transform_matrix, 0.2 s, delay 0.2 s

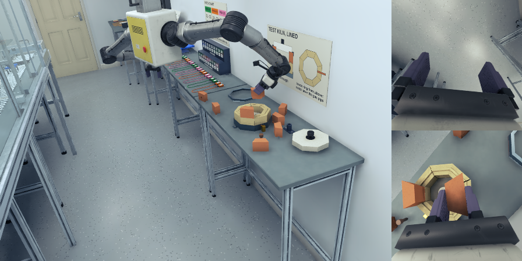R 286 -552 1018, -37 55 -75, 80 59 4, 31. L 170 522 882, 0 0 -100, 50 -87 0, 94. Base. Camera -732 -1691 1636, 42 77 -48, 84 -53 -12
right matrix: -0.465 0.803 -0.372 0.286 0.586 0.594 0.551 -0.552 0.664 0.039 -0.747 1.018; gripper: 0.031
left matrix: 0.865 0.501 -0.003 0.170 0.501 -0.865 0.000 0.522 -0.003 -0.002 -1.000 0.882; gripper: 0.094
base: 0.000 0.000 0.000

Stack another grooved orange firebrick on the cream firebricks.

right matrix: -0.368 0.854 -0.369 0.298 0.605 0.521 0.602 -0.533 0.706 -0.002 -0.708 0.992; gripper: 0.022
left matrix: 0.865 0.501 -0.002 0.170 0.501 -0.865 0.000 0.523 -0.002 -0.001 -1.000 0.882
